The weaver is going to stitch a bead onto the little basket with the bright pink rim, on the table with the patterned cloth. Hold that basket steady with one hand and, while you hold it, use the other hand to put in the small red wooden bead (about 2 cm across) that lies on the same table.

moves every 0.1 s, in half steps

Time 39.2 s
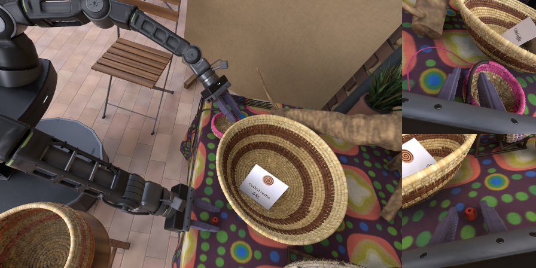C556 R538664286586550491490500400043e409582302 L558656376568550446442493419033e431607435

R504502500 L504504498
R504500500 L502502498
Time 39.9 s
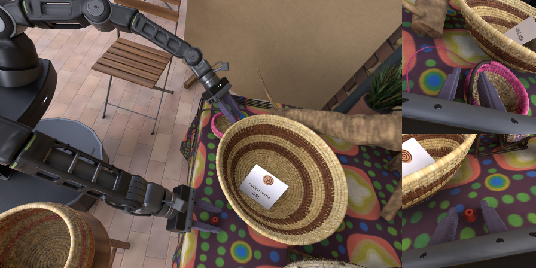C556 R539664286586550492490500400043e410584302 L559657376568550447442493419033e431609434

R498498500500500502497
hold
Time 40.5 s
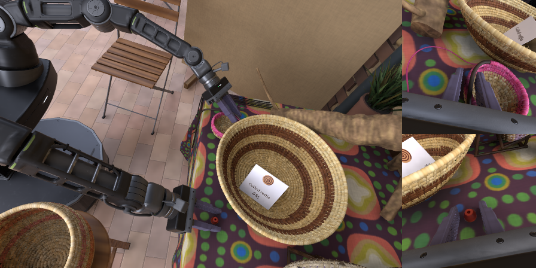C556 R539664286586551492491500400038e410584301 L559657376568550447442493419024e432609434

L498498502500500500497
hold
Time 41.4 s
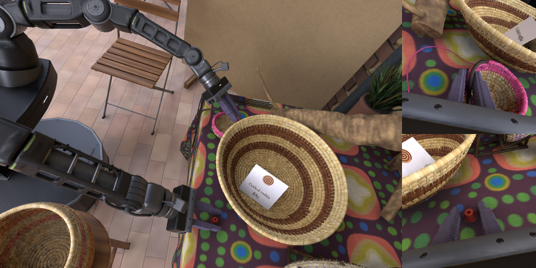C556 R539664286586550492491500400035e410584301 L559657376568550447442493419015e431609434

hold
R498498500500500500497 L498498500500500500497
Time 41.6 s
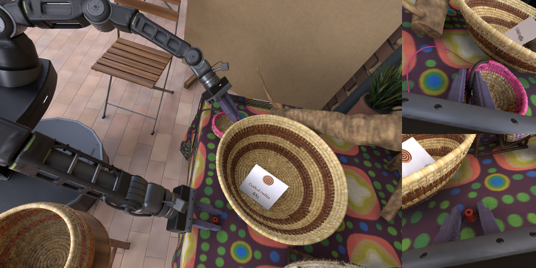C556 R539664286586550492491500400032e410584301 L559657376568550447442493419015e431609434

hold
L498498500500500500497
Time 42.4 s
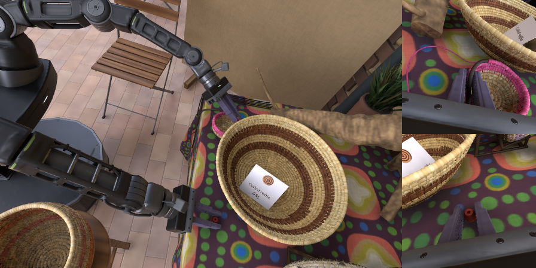C556 R539664286586550492491500400023e410584301 L559657376568550447442493419013e432609434

hold
R498498500500500500497
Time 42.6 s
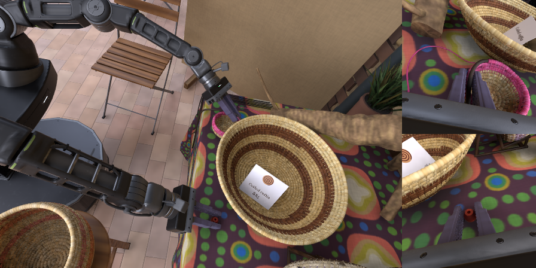C556 R539664286586550492491500400022e410584301 L559657376568550447442493419013e432609434

hold
R500498500500500500497
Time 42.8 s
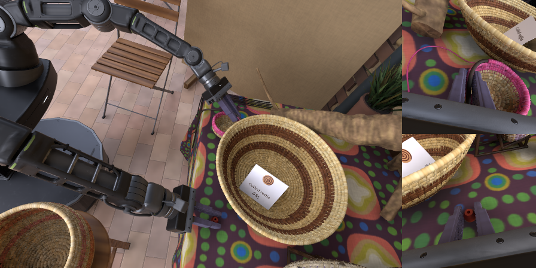C556 R539664286586550492491500400021e410584301 L559657376568550447442493419013e432609434

hold
R498498500
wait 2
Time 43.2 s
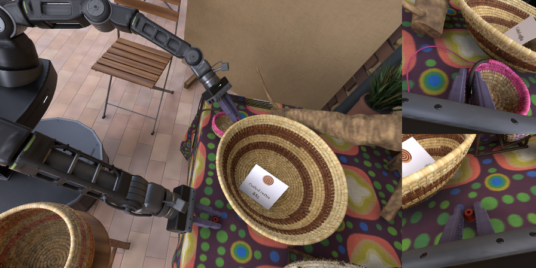C556 R539664286586551492491500400021e410584301 L559657376568550447442493419013e431609434

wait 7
R494492500
R490486501 L498496500500500498500
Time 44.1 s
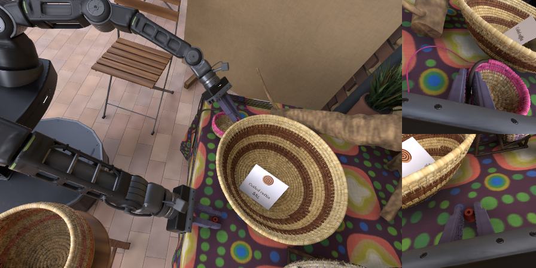C556 R539664286586551492491500400021e409583301 L559657376568550447442493419013e432609434

R486480503 L498496500502500498500
R484478503 L498496500504500498500
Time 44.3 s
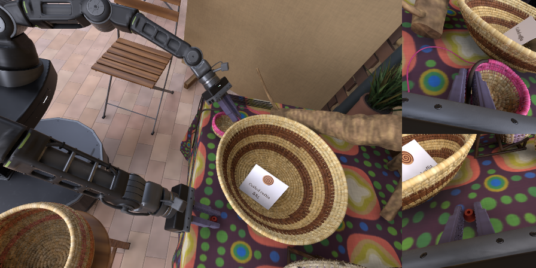C556 R537662286586550492491500400021e408581301 L559657376569550447442494419013e431609434

R482476505
R480474507 L496498500502500498500
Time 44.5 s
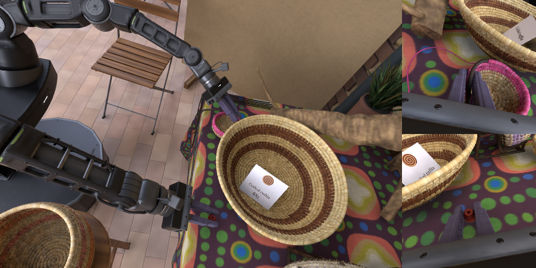C556 R536660286586550492491500400021e407579302 L559657376569550447441495419013e431608434

R479472513 L496498500504500496500
R479472519500496500500
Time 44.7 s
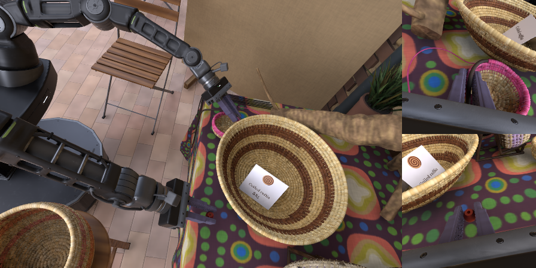C556 R533657288586550492491500400021e405575303 L559657376570550448441497419013e431607434

R478474525498494500500 L498498498502500498500
R476476530498494502500 L498498498504500498500
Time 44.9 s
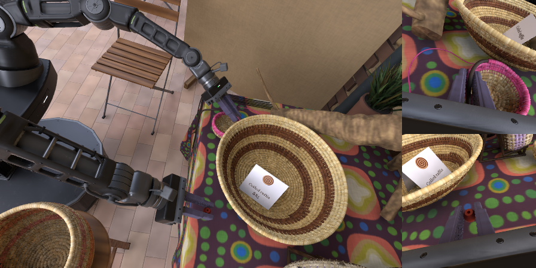C556 R531654290586550494493499400021e402572303 L559657375570550448441499419013e431607434

R478478541498492502500 L496498498
R479480547498490502500
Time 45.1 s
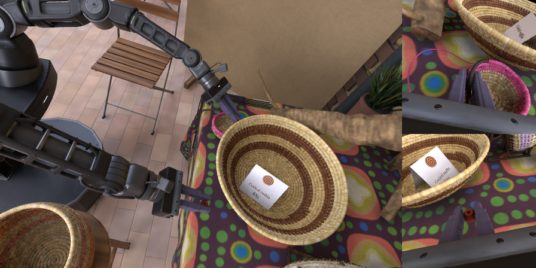C556 R529652295586551496496499400021e400569304 L559657375570550449441500419013e431607434

R479482551498490502500
R479484553498490502500
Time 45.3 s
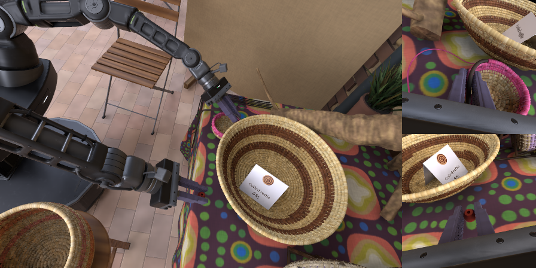C556 R527650300586552499500498400021e398567306 L559657375570550449441500419013e431606434

R481486555498490502500
R483486557498490502500
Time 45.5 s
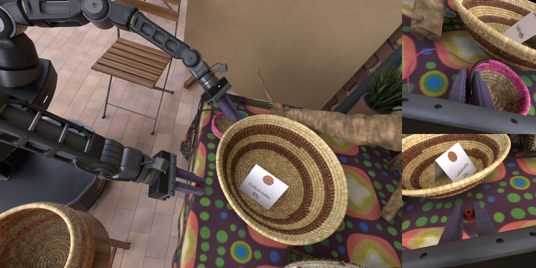C556 R525649306585552501503497400021e397564307 L559657375570550449441500419013e431606434

R486488559498490504500
R488490559498490504500
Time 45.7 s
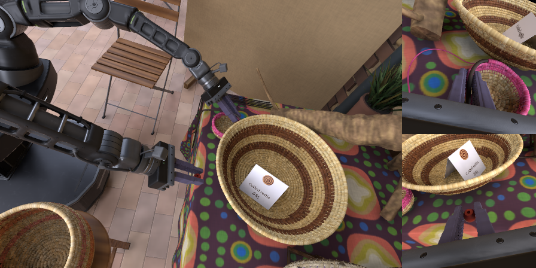C556 R523648313584554504507496400021e396563309 L559657375570550449441500419013e431606434

R492490561498490502500
R496492560498490502500
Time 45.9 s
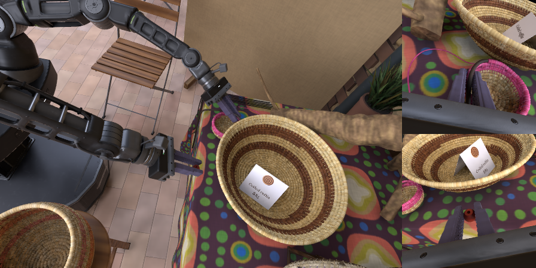C556 R522647319584554507511496401021e395562312 L559657375570550449441500419013e431606434

R498494562498490502500
R500492564498488502500
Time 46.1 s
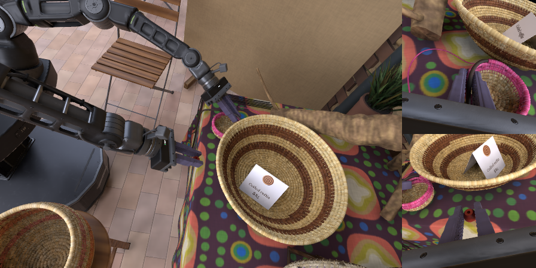C556 R522646326583555510515495401021e395561314 L559657375570550449441500419013e431606434

R504492564498488502500
R508494562498490502500
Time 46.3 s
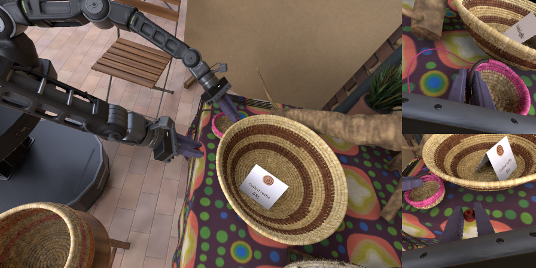C556 R523645333582556513520494402021e396562316 L559657375570550449441500419013e431606434

R510496562498490502500
R512494557498490502500
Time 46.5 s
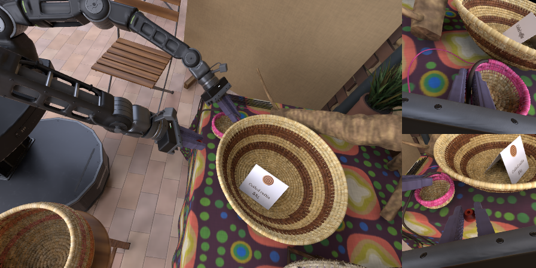C556 R524645340581557516523494403021e397562318 L559657375570550449441500419013e431606434

R513498553498490502500
R517500551498490502500
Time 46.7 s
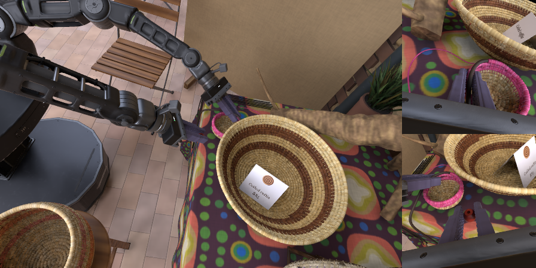C556 R526645346580558518527493404021e399564319 L559657375570550449441500419013e431606434

R521502547498492502500
R525502541498492500500
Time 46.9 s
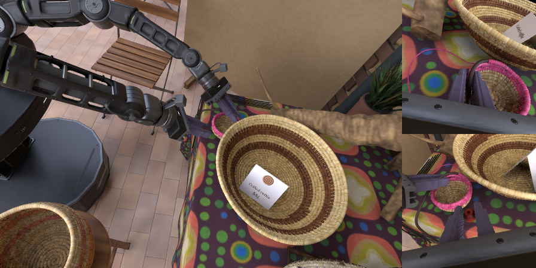C556 R528645351578559520530493405021e401566321 L559657375570550449441500419013e431606434

R528504538498492500500
R528504532498492502500
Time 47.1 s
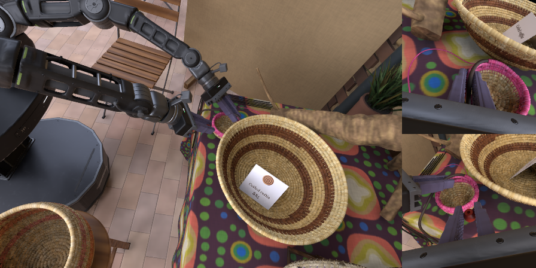C556 R532646356577559522533492406021e404570322 L559657375570550449441500419013e431606434

R528504528500492502500
R528506524500494500500
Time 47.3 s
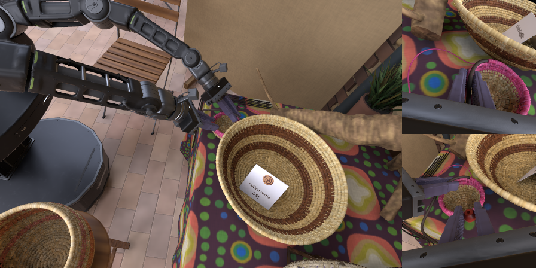C556 R535647359576560524536492407021e408573321 L559657375570550449441500419013e431606434

R525506521
R523504521
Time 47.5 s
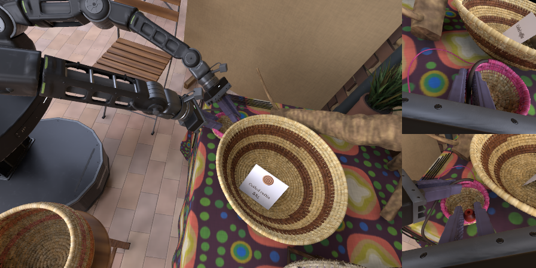C556 R538648362576560525537492408021e410577322 L559657375570550449441500419013e431606434

R523504515
R521502513
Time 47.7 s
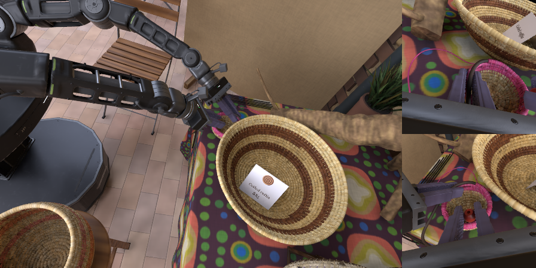C556 R541648363576560525537492408021e412580324 L559657375570550449441500419013e431606434

R515502509
R510500507
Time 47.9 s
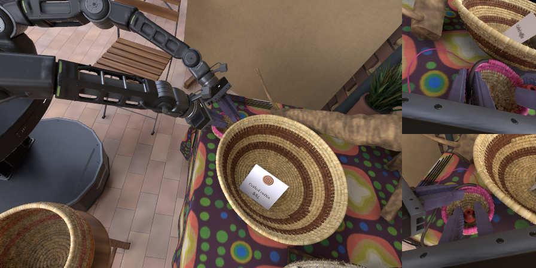C556 R543649364576560525537492407021e413582325 L559657375570550449441500419013e431606434

R506498504
hold
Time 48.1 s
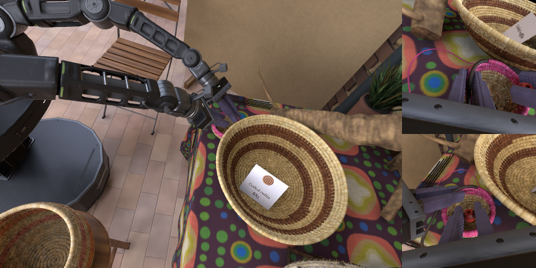C556 R544649365576560525537492408021e414584326 L559657375570550449441500419013e431606434

hold
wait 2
R498500500
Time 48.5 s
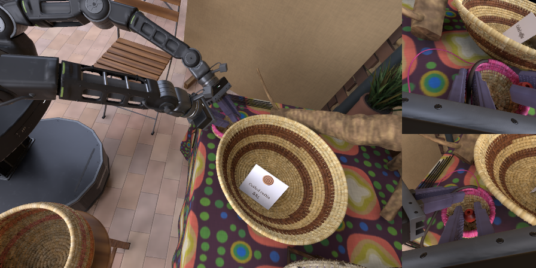C556 R544649365576560525537492407021e414584326 L559657375570550449441500419013e431606434

R500502500
R502504502
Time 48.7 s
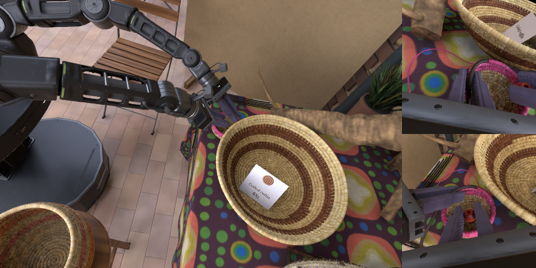C556 R545650365576560525537492407021e414584326 L559657375570550449441500419013e431606434

R504506502
R504508502
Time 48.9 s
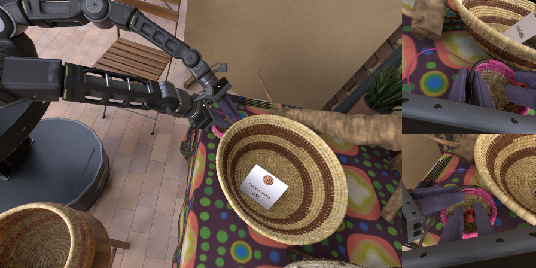C556 R545651365576560525537492408021e415585326 L559657375570550449441500419013e431606434

R504508500
R504506500
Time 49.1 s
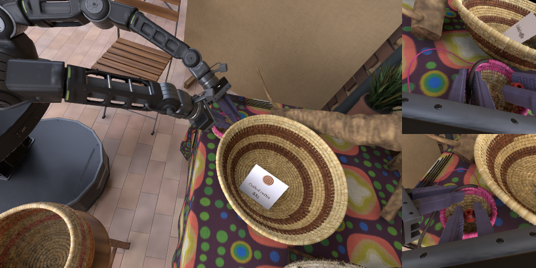C556 R546652366576560525537492408021e415587326 L559657375570550449441500419013e431606434

R502508500
R502508502
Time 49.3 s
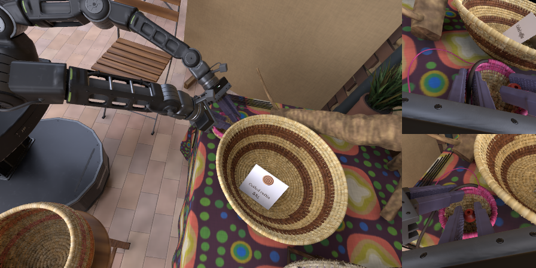C556 R547653366576560525537492408021e416588327 L559657375570550449441500419013e431606434

R504506500
R504506500
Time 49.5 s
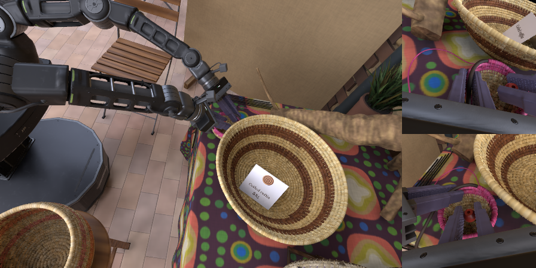C556 R547654366576560525537492407021e417589327 L559657375570550449441500419013e431606434

R504508502
R504508504
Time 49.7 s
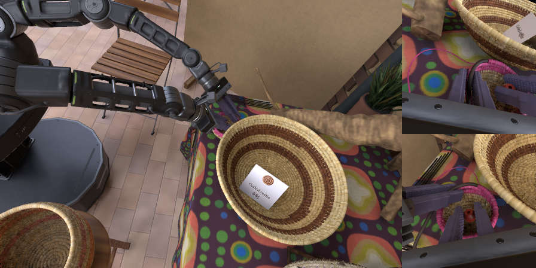C556 R548655366576560525537492407021e417590327 L559657375570550449441500419013e431606434

R504506502
R502508502
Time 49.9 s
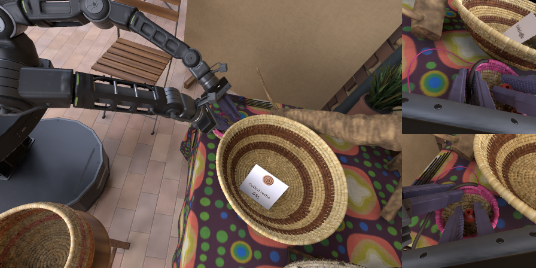C556 R549656366576560525537492407021e418592328 L559657375570550449441500419013e431606434

R504508502
R504506502
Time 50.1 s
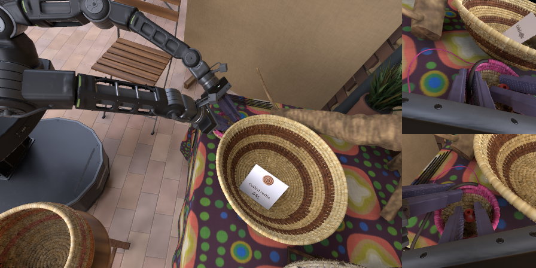C556 R549657367576560525537492407021e418593328 L559657375570550449441500419013e431606434

R504508502498500500500
R504506500
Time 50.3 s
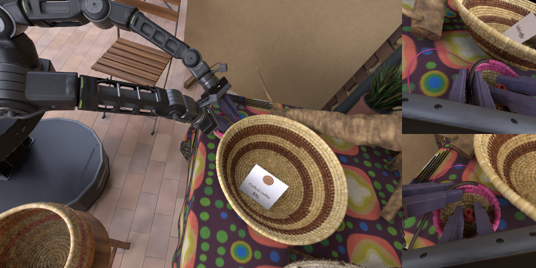C556 R550658367576561525537491408021e419595329 L559657375570550449441500419013e431606434

R502504500
R500502500
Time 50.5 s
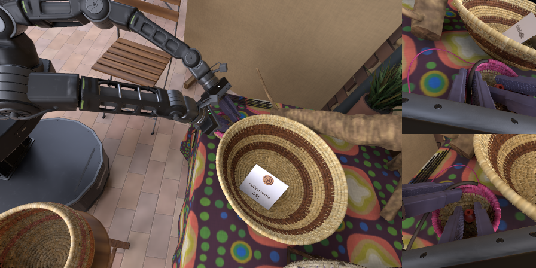C556 R551659367576560525537491408021e419596329 L559657375570550449441500419013e431606434

hold
hold
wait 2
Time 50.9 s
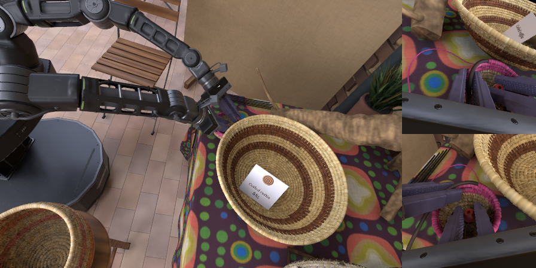C556 R551659367576560525537491408021e419596329 L559657375570550449441500419013e431606434

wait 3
R496496498500500500507
hold
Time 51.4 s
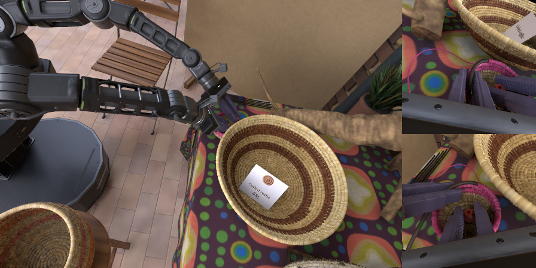C556 R551659367576560525537491408021e419596329 L559657375570550449441500419013e431606434

hold
R498500500
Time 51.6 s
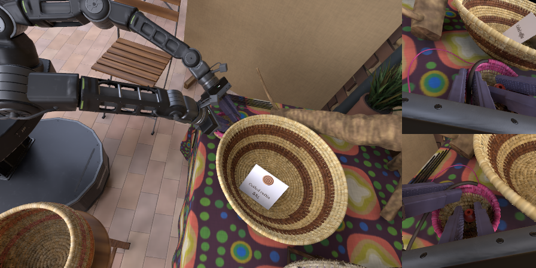C556 R551659367576560525537491408025e419596329 L559657375570550449441500419013e431606434

hold
hold
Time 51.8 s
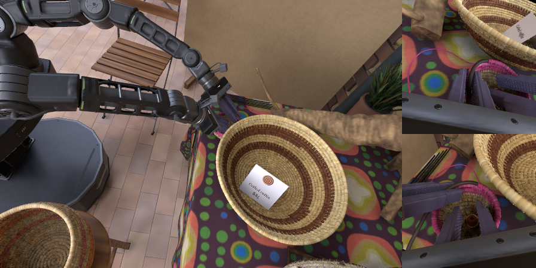C556 R551659367576560525537491408028e419596329 L559657375570550449441500419013e431606434

hold
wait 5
R494490498
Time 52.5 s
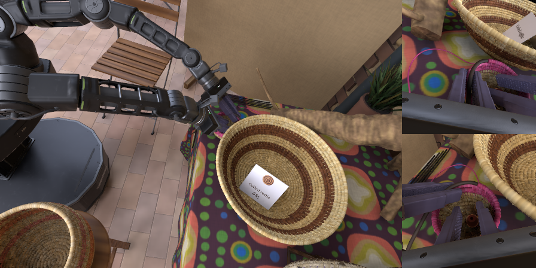C556 R551659367576561525537491408028e419596329 L559657375570550449441500419013e431606434

R488484497
R484478497
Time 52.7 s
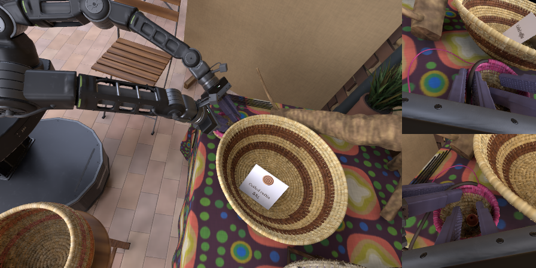C556 R549657366576560525537491408028e419594329 L559657375570550449441500419013e431606434

R482474495
R478470493
